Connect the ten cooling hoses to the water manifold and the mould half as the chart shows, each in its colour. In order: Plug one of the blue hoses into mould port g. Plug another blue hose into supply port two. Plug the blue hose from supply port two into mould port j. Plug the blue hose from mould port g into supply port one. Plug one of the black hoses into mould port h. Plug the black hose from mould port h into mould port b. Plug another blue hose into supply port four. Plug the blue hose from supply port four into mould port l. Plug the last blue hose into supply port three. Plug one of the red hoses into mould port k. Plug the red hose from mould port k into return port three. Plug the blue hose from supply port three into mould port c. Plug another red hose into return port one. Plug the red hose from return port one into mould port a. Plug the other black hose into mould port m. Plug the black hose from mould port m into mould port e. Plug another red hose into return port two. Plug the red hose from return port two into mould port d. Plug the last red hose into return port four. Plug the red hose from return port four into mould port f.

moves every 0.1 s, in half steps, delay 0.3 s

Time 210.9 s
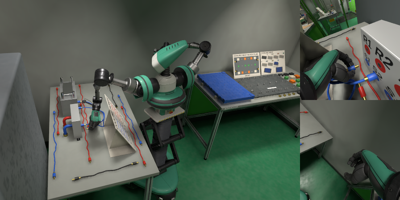C534 R534723733500600500445500584028t515525624i521568625m504568626r488569622l472571609e630664692 L408796578467593484466504594014t517466623i523438625m506438625r490457556l478458551e436683574

hold
hold
L488498496
L474500491
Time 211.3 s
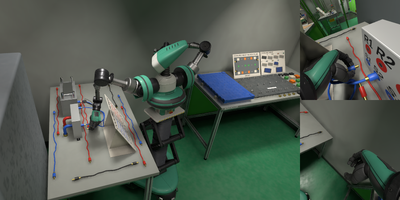C534 R534723733500600501445500584028t515525624i521568625m504568626r488569622l472571609e630664692 L408797578467593484466505594014t516467623i524439625m507438625r490457556l478458551e436683574

L466500489500502502500
L468500489
L474498491
L480498492
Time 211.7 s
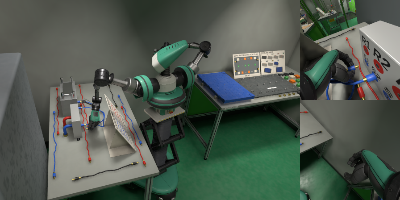C534 R534723733500600500445500584028t515525624i521568625m504568626r488569622l472571609e630664692 L405797577467593484466505594014t516467623i524439625m507438625r490457556l478458551e435683573

L486498496
L490500498
hold
L498498500498500502500
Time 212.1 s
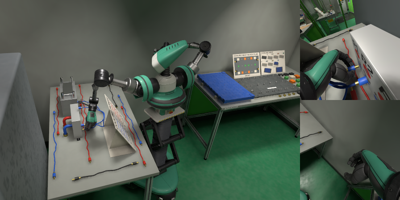C534 R534723733500600500445500584028t515525624i521568625m504568626r488569622l472571609e630664692 L399796575466593484467504594014t516467623i524439625m507437625r490457556l478458551e435684573

L498498500t502489497i499507499m499508498
Lt503487496i498507498m499509497
Lm499508497
L496500500t503485495m499509496
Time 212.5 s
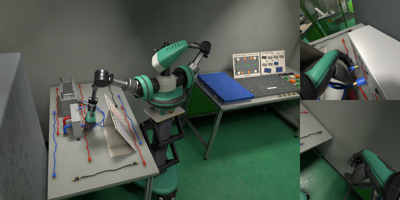C534 R534723733500600500445500584028t515525624i521568625m504568626r488569622l472571609e630664692 L399796575466592483467505594014t515466623i524439625m507437625r490457556l478458551e435684573

L494500498i499508498
hold
Lt504485495
hold
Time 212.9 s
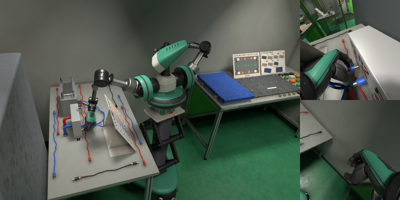C534 R534723733500600500445500584028t515525624i521568625m504568626r488569622l472571609e630664692 L399796575466592483467505594013t514466623i523440625m506438625r490457556l478458551e435684573

hold
L506500504
L520500510
L542500515t503487496i499506498m500507497
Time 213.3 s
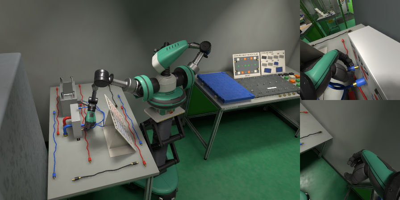C534 R534723733500600500445500584028t515525624i521568625m504568626r488569622l472571609e630664692 L399796574466592483467505594013t514466623i523440625m506438625r490457556l478458551e435684573

L554500519t503490497i499505498m500506498
L540498513t502490497
hold
Lt500489497i499506498
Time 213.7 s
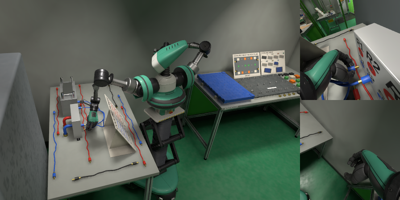C534 R534723733500600501445500584028t515525624i521568625m504568626r488569622l472571609e630664692 L407796578465592483467505594014t516467624i523439625m506438625r490457556l478458551e435683574

hold
hold
hold
L498498500500494504500
